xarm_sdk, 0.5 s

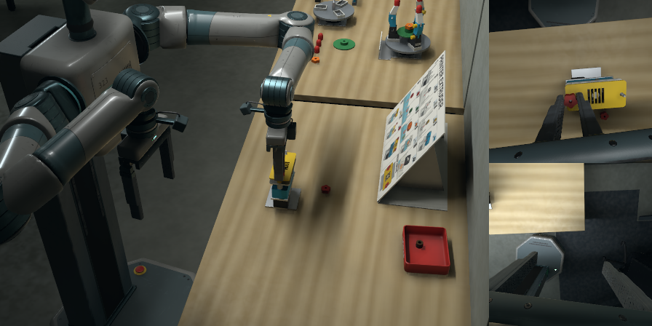R 395 -300 363, 0 0 -100, 0 -100 0, 128. L 525 103 141, 0 0 -100, -25 97 0, 25. Base. Camera 1057 -1227 1333, -34 70 -63, 92 40 -5
right.set_servo_cartesian([395.4, -300.3, 362.9, 179.9, -0.2, -0.1])
right.set_gripper_position(850)
left.set_servo_cartesian([524.6, 103.2, 141.1, 179.9, 0.2, -165.6])
left.set_gripper_position(166)
base.move(0.0, 0.0, 0.0)

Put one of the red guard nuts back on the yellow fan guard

right.set_servo_cartesian([395.5, -300.3, 362.9, 179.9, -0.1, -0.1])
left.set_servo_cartesian([524.1, 103.4, 138.2, 179.8, -0.2, -238.3])
left.set_gripper_position(90)
